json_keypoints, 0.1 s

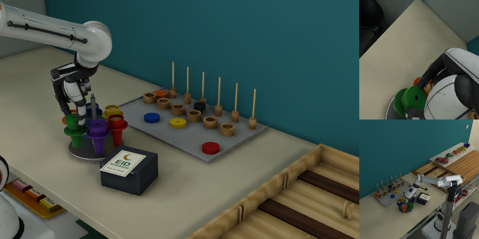R 418 118 134, 9 0 -100, 9 100 1, 28, tips 22 33 176, 22 100 177, 9 64 89, -14 61 79, -31 59 72. Base. Camera -351 -1011 779, 66 61 -44, 68 -73 0
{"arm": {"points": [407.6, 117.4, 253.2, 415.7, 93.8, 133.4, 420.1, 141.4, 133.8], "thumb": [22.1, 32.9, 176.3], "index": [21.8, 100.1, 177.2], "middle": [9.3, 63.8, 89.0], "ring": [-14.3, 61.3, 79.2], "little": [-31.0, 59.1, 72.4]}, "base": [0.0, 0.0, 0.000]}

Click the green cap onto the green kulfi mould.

{"arm": {"points": [406.9, 117.3, 246.2, 415.7, 101.3, 126.5, 418.7, 133.7, 126.8], "thumb": [23.7, 56.3, 171.1], "index": [24.0, 78.9, 172.1], "middle": [9.3, 63.8, 88.9], "ring": [-14.5, 61.8, 78.7], "little": [-30.0, 58.2, 73.3]}, "base": [-0.1, 0.0, 0.000]}
